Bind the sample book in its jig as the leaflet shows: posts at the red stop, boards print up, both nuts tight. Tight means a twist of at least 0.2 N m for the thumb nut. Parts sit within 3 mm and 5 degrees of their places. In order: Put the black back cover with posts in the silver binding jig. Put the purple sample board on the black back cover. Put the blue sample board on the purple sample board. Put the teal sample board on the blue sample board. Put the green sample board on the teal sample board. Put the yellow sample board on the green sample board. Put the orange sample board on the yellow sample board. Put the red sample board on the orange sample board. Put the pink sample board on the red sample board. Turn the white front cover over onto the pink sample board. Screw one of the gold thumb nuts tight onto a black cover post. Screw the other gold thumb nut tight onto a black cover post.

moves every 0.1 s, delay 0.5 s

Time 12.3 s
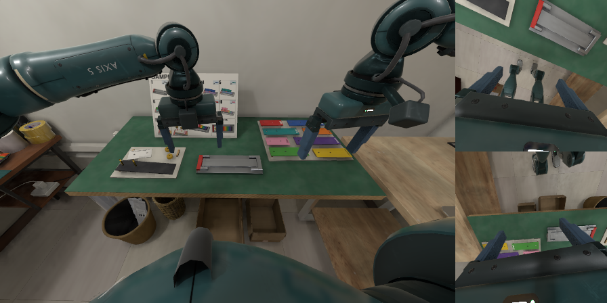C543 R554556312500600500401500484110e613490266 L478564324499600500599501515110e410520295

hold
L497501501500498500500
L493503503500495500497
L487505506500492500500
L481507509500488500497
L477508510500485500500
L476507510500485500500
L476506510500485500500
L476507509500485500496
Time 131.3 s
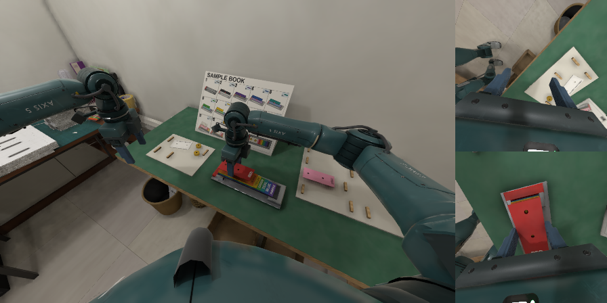C543 R509608339500600501545500589054e579560314 L428586337500600500498500600080e388535274

R499500500
hold
R500500500
hold
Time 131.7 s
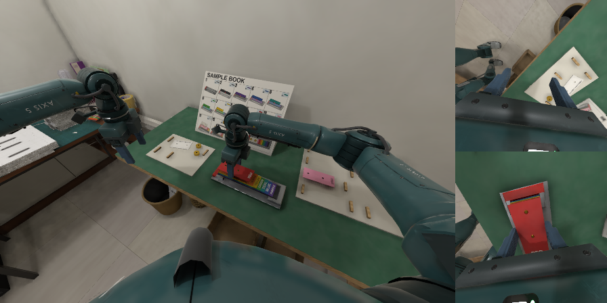C543 R509609339500600501545500589054e579561314 L428586337500600500498500600080e388535274

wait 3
R500501500
R500502500
R500504500
R499505500
hold
R500501500
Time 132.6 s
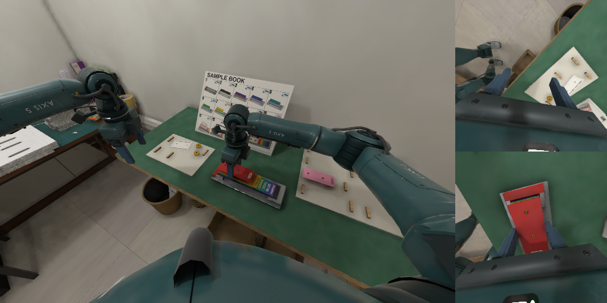C543 R509609339500600501545500589054e579561314 L428586337500600500498500600080e388535274

hold
hold
R500500500500500500514
R500500500500500500512
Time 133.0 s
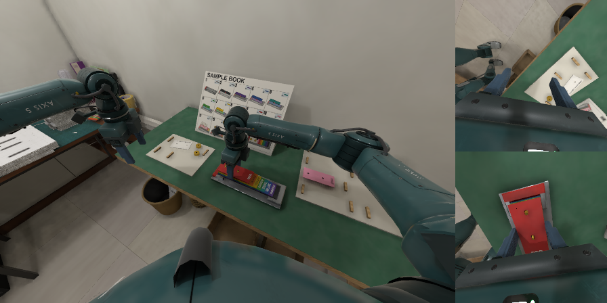C543 R508611339500600501545500589054e579561314 L428586337500600500498500600080e388535274

hold
hold
hold
hold
R500495501
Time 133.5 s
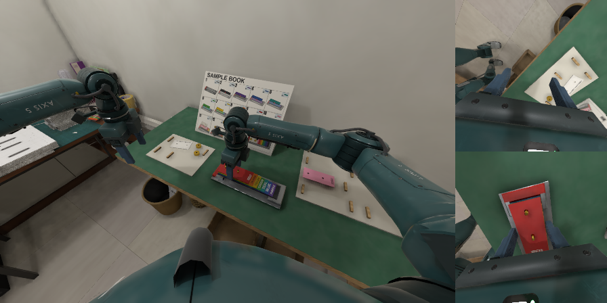C543 R508611339499600501545500589063e579561314 L428586337500600500498500600080e388535274

R501489501
R502482500
R506478500
R520482500
R534489499
R544495499
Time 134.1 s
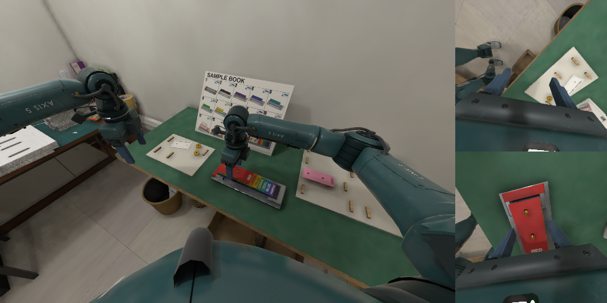C543 R508610339500600501545500589066e579561314 L428586337500600500498500600080e388535274

R547500498499499500500
R548501499
R548501499
R547501498
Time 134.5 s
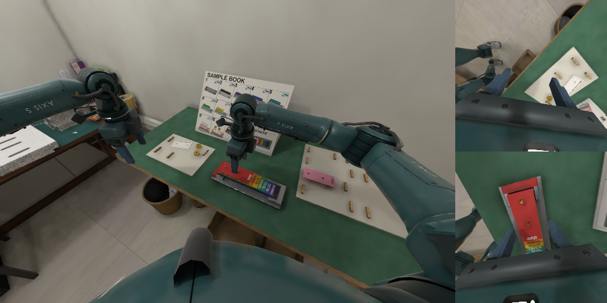C543 R515601340499600501545499589066e583557314 L428586337500600500498500600080e388535274

R546501498
R548500498
R549500497
R549500498500499499500
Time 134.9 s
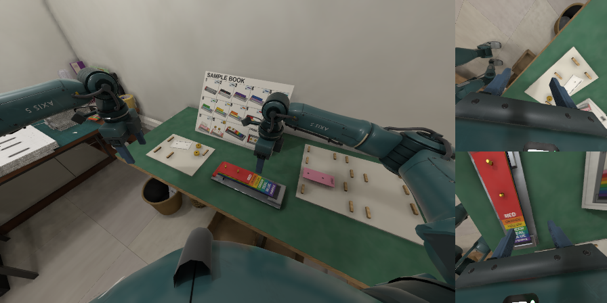C543 R536601339499600500544500590066e600556306 L428586337500600500498500600080e388535274

R548501500
R547500500
R547499500
R540503500
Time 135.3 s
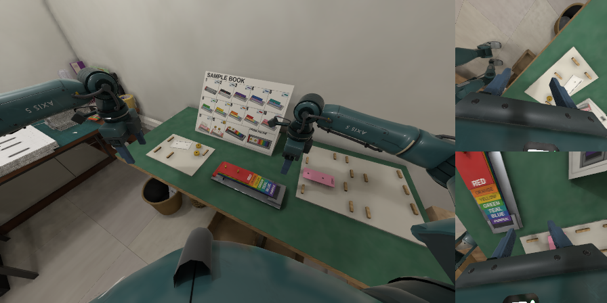C543 R557601338499600500544500590066e614553294 L428586337500600500498500600080e388535274

R530510501500500500500
R518514501
R508516500
R502514500
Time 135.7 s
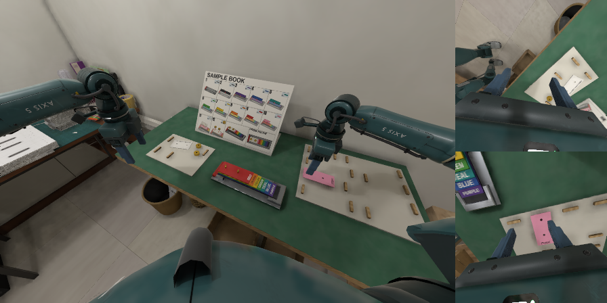C543 R578601338500600500543500590066e625549282 L428586337500600500498500600080e388535274

R500511499
R499508499
R499505500
hold
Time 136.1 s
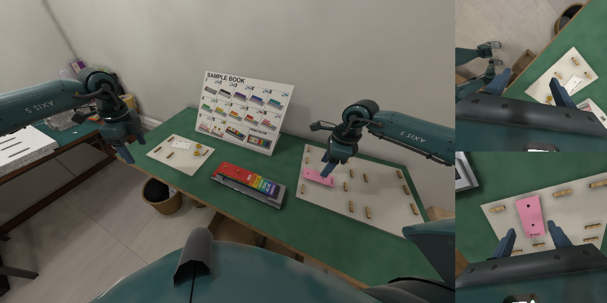C543 R589606339500600500543500590066e629547275 L428586337500600500498500600080e388535274

hold
R500500500
hold
hold
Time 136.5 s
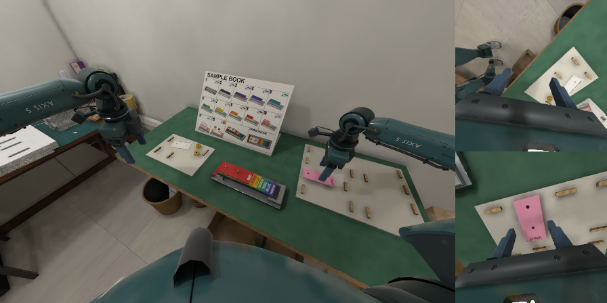C543 R589610338500600500543500590066e629548275 L428586337500600500498500600080e388535274

R501503500
R501506500
R502510500500499500500
R502513501
R501512501
R500509500
R500507499
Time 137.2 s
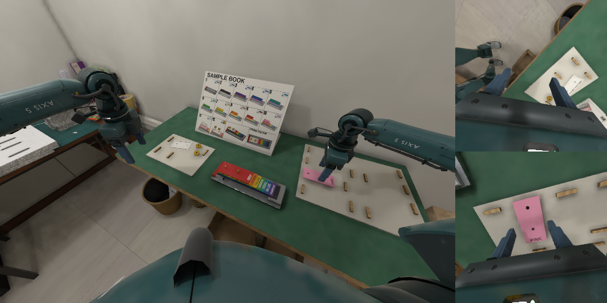C543 R589611339500600500543500590066e629548275 L428586337500600500498500600080e388535274

R500505500
R500502500
hold
hold
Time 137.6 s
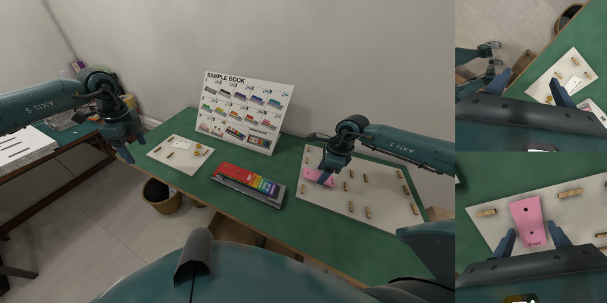C543 R590616339500600500542500591066e628550275 L428586337500600500498500600080e388535274

hold
R500500500500500500460
R500500500500500500460
R500500500500500500460
hold
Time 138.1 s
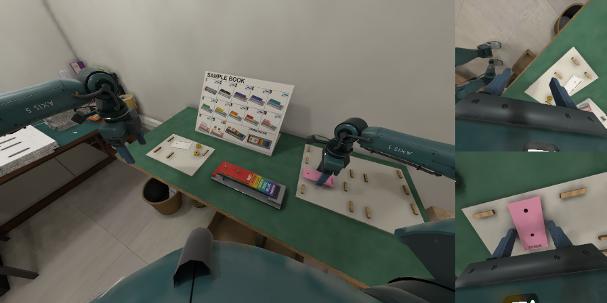C543 R590618339500600500542500591066e628550275 L428586337500600500498500600080e388535274

R500500500500500500460
R500500500500500500460
R500500500500500500490
R500500500500500500490
R500500500500500500490
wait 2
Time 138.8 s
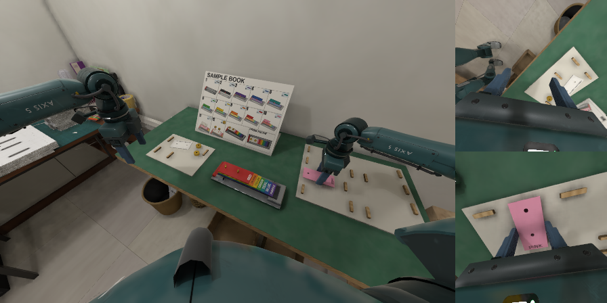C543 R590618339500600500542500591054e628550275 L428586337500600500498500600080e388535274

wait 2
R501498500
R501496500
R500495500
R500495500
R500496500
R500497500
hold
R500499500
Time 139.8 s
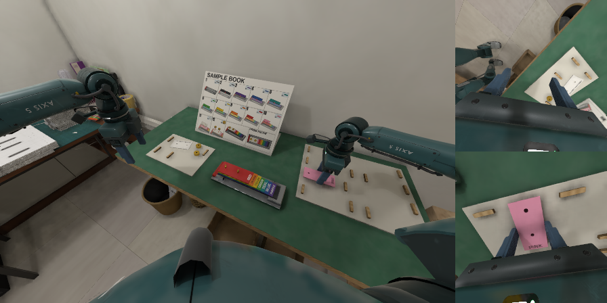C543 R590617339500600500542500591054e628550275 L428586337500600500498500600080e388535274

hold
hold
hold
R500495500
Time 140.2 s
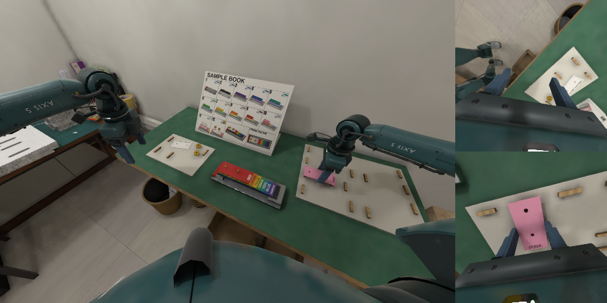C543 R590615339500600500542500591054e628549275 L428586337500600500498500600080e388535274

R500489500
R499481501
R496476501e500492502
R483477501
R469482501
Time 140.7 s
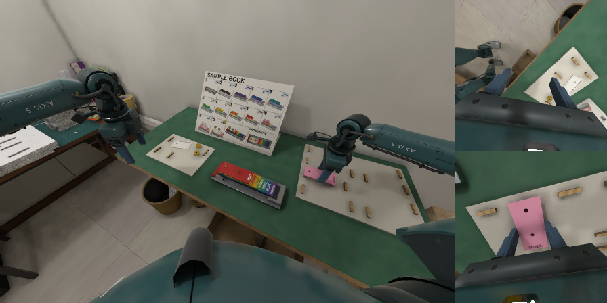C543 R590615339500600500542500591054e628549275 L428586337500600500498500600080e388535274

R460490502
R456495503500501500500
R456498502
R457498501
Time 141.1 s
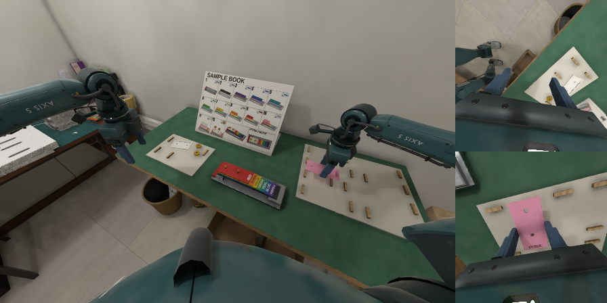C543 R589606339500600501542500591054e629547275 L428586337500600500498500600080e388535274

R456497501
R454496501
R454497501
R454497501500501501500
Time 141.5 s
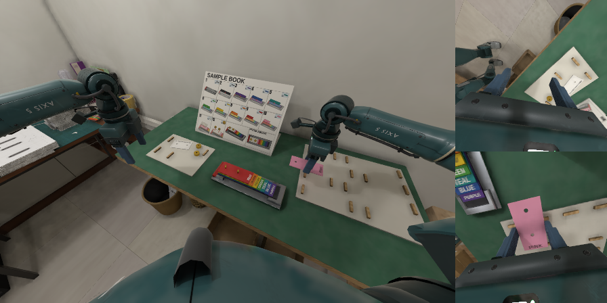C543 R571602340500600500543500590054e623550284 L428587337500600500498500600080e388535274

R455497500
R454498498
R454498498
R456498499
